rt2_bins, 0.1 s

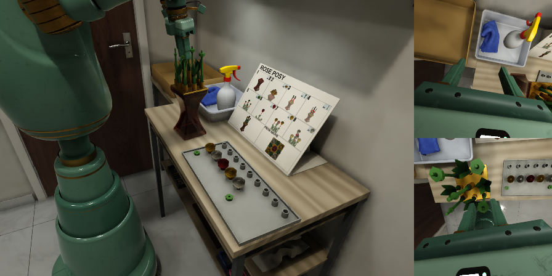R 416 -64 1149, 15 1 -99, 8 -100 0, 31. L 566 262 1162, 38 -4 -93, -12 -99 0, 70. Base. Camera -7 -906 1393, 45 72 -53, 85 -52 1

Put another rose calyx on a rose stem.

0 127 128 137 128 128 128 184 128 128 128 128 128 128 92 128 128 128
